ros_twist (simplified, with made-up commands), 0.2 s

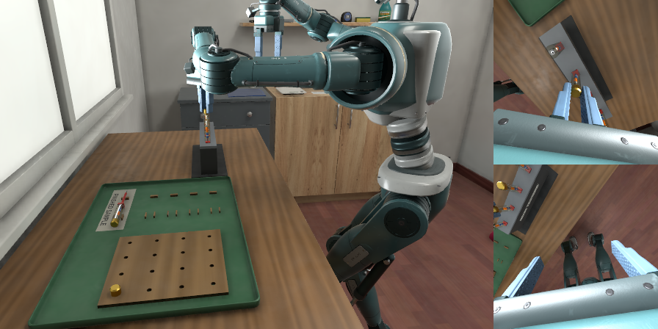R 417 -2 331, 0 0 -100, 0 -100 0, 110. L 522 198 184, 1 0 -100, 100 -6 1, 17. Base. Camera -187 1048 442, 51 -77 -38, -84 -55 0

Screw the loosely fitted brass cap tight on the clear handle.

right_twist: {linear: {x: 0.000, y: 0.000, z: 0.000}, angular: {x: 0.00, y: 0.00, z: 0.00}}
right_gripper: {position: 0.110}
left_twist: {linear: {x: 0.002, y: 0.001, z: 0.000}, angular: {x: 0.00, y: 0.00, z: 0.16}}
left_gripper: {position: 0.010}
cmd_vel: {linear: {x: 0.000, y: 0.000}, angular: {z: 0.00}}
